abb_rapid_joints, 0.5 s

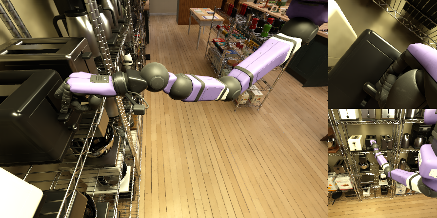R joints -52 60 61 19 -33 -10, 584 638 1472, 61 45 -66, 53 39 75, 0, tips 21 45 80, 18 51 120, 6 37 87, -9 31 78, -20 32 71. Torso joints 499. Base. Camera 265 790 1730, 26 -67 -70, -93 -37 0
MoveAbsJ [-52.4,59.8,60.9,19.1,-33.5,-9.6], vmax, fine, tool0;
g_MoveTo 0.0;
Set_thumb [21.4,45.0,80.0];
Set_index [17.6,51.2,119.7];
Set_middle [5.8,36.7,87.3];
Set_ring [-8.9,31.2,77.9];
Set_little [-19.8,32.1,70.9];
Set_torso [499.5];
Set_base [0.0,0.0,0.0];

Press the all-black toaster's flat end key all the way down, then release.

MoveAbsJ [-52.4,58.6,60.4,18.8,-32.2,-9.1], vmax, fine, tool0;
Set_thumb [21.5,45.1,79.9];
Set_index [17.5,52.2,119.5];
Set_middle [5.9,36.6,87.1];
Set_ring [-8.5,30.9,78.5];
Set_little [-19.0,32.2,71.1];
Set_base [0.0,-0.1,0.0];
